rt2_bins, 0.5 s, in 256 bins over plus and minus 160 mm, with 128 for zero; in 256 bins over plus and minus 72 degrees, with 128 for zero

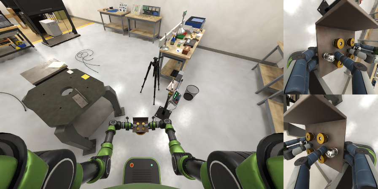R 447 -37 68, 13 60 -79, 8 -80 -59, 25, tips 0 -19 146, 12 26 149, -12 20 147. L 445 63 71, 18 -59 -79, -6 -81 59, 27, tips 0 18 145, 12 -29 149, -12 -22 148. Base. Head 0 52. Camera 114 0 1023, 62 0 -79, 0 -100 0

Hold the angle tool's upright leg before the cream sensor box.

0 128 128 128 128 128 128 235 128 128 128 128 128 128 128 126 128 128 128 128 128 128 128 232 128 128 128 128 128 128 128 128 128 136 134 125 128 128
